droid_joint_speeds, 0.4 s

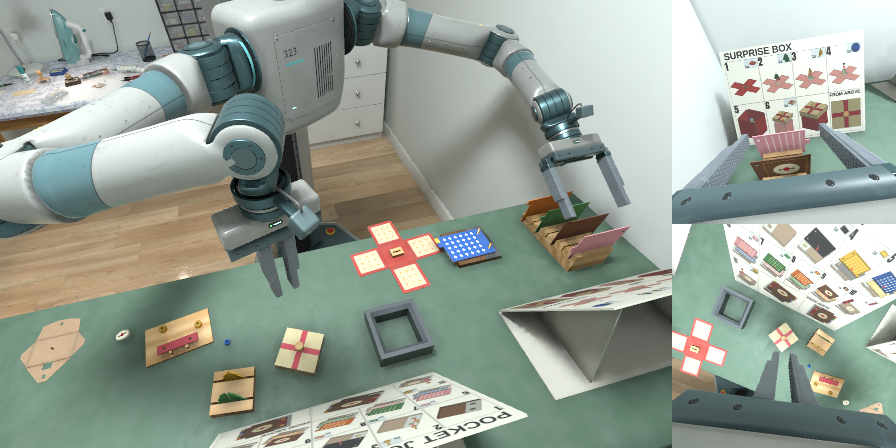R joints 96 67 -81 114 -83 103 60, 513 -407 260, 1 -2 -100, -21 -98 2, 18. L joints 68 53 -77 98 50 -30 30, 795 238 162, 75 -43 -50, -50 -87 0, 128. Torso joints 704. Base. Camera 804 -549 707, -52 46 -72, 70 71 -4

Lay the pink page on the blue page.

[0.00, 0.00, 0.00, 0.00, 0.00, 0.00, 0.00, 0.86, -0.11, -0.05, 0.04, -0.14, -0.09, 0.19, -0.02, 0.00, 0.000, 0.000, 0.000, 0.000]
